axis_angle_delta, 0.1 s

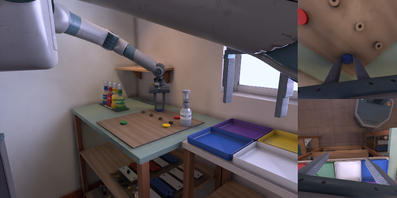R 541 -325 252, 0 0 -100, 0 100 0, 128. L 698 429 29, 9 17 -98, -87 48 0, 38. Base. Camera 133 -619 374, 41 88 -23, 90 -43 -3

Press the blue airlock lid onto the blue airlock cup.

right position: 0.0 0.0 0.0; rotation: -0.06 -1.00 0.01 0.1
left position: -3.3 0.7 2.9; rotation: 0.13 -0.98 0.17 0.1; gripper: 3.6
base: 0.0 0.0 0.0
